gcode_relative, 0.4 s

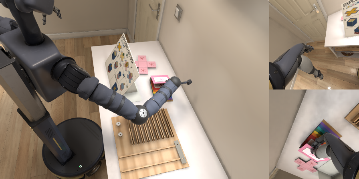R 626 -396 82, 63 69 -36, -20 -30 -93, 0, tips 15 41 124, 23 53 125, 6 52 125, -10 43 56, -22 42 51. L 317 374 342, 0 0 -100, -100 0 0, 96, tips 15 12 123, 21 -106 124, 4 -106 125, -13 -107 122, -28 -104 102. Base. Camera -168 -729 1002, 50 38 -78, 66 -75 6

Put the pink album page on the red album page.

T1 G91 G1 X-0.6 Y0.7 Z-2.4 A-0.5 B0.0 C0.1 S0.0
